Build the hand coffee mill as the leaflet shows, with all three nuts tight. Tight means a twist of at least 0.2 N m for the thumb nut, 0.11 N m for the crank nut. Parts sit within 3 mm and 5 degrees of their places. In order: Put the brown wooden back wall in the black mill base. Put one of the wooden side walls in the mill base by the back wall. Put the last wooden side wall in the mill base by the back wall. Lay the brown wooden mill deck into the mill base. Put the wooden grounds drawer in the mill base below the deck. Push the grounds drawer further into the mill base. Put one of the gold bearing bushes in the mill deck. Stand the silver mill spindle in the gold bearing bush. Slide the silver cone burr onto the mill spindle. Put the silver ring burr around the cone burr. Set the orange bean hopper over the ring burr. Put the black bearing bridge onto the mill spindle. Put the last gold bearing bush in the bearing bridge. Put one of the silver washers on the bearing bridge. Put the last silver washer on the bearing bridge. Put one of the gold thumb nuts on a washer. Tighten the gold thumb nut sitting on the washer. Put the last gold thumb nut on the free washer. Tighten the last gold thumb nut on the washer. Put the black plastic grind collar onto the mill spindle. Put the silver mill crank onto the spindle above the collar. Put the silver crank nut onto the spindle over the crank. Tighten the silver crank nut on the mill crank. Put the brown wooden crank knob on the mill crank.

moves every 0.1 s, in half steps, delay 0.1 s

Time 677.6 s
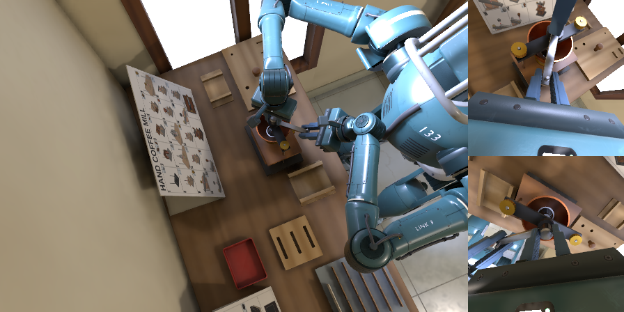C572 R505759359499600501411499546024e510721432 L524765352433570524533500594016e552718264

R501500502500532500500
R500500500500532500500
R500500500499532498500
R500500500499532498500
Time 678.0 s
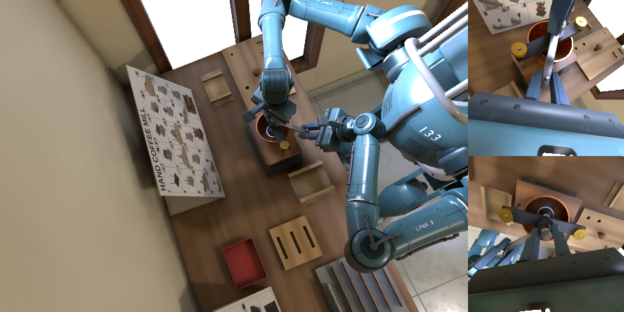C572 R505759360499600501424498565024e510720433 L524765352433570524533500594016e552718264

R502500499500530500500
R501500497500530500500
R499502498500532500500
R500502500499532498500
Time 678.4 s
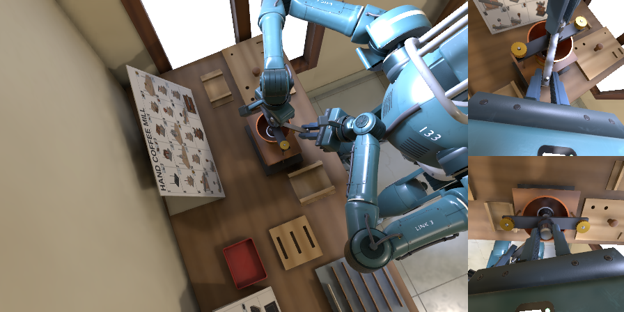C572 R505759359499600501441498581024e510720432 L524765352433570524533500594016e552718264

R500502500499530498500
R500502500500530500500
R500502500500532500500
R500502500500532500500
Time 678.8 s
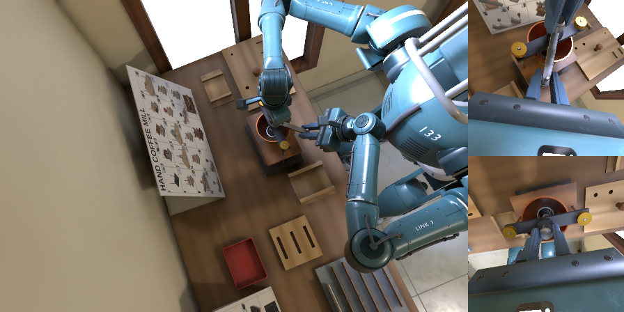C572 R505759359500600502462499593024e510720432 L525765352433570524533500594016e552718264

R500502500500530500500
R500502500500530500500
R501502502500532500500e502492503
R501502502500532500500
